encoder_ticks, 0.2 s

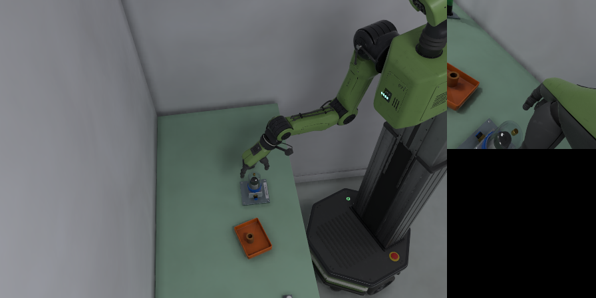R joints 1 5 110 -74 9, 486 -194 159, 0 0 -100, 99 -13 0, 57, tips 15 -2 125, 15 96 125, 7 44 74, -10 40 66. Torso joints 854. Camera 883 552 1478, -21 -55 -81, -89 45 -7
2057,2110,3303,1203,2152,57,15,-2,125,15,96,125,7,44,74,-10,40,66,854

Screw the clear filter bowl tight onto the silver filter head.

2021,2117,3415,1174,2153,57,14,-2,125,15,95,125,7,44,74,-10,40,66,854
